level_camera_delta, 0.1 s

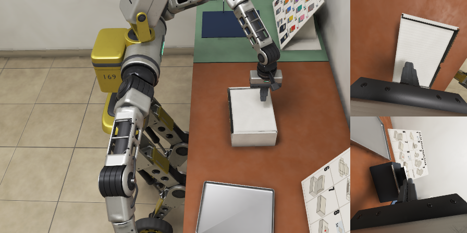R 16 1111 442, 98 2 18, 2 -100 0, 0. L 257 1072 1052, 0 100 0, -100 0 6, 0. Base. Camera 1221, -6 74 67, 100 7 0

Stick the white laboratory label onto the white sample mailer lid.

R504468515500500500501 L500500500500500500501
